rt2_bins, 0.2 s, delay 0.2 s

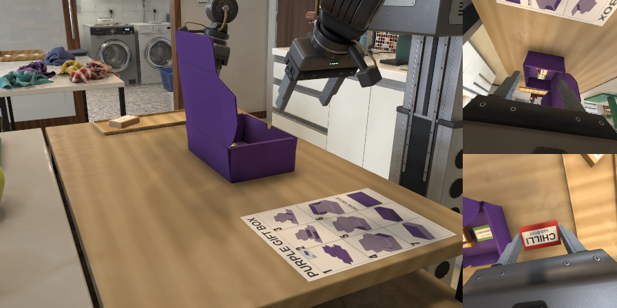R 534 -192 121, 26 1 -97, 6 -100 0, 73. L 515 259 182, -2 -57 -82, 100 -3 -1, 77. Base. Camera 939 903 351, -38 -86 -33, -91 41 0

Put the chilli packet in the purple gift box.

0 126 165 127 128 128 128 95 128 128 128 128 128 128 77 128 128 128
